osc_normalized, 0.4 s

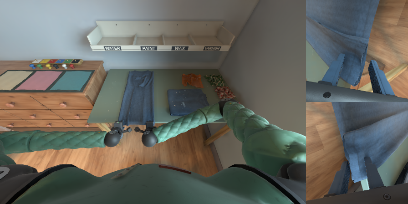R 479 23 761, 75 0 -66, 66 0 75, 29. L 478 233 758, 74 0 -67, -67 1 -74, 46. Base. Head 0 52. Camera 134 3 1482, 61 0 -79, 0 -100 0

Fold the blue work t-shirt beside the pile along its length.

[0.012, 0.001, 0.049, 0.002, -0.004, -0.001, 0.80, 0.014, 0.002, 0.051, -0.008, 0.006, 0.001, 0.83, 0.000, 0.000, 0.000, 0.000, 0.000]
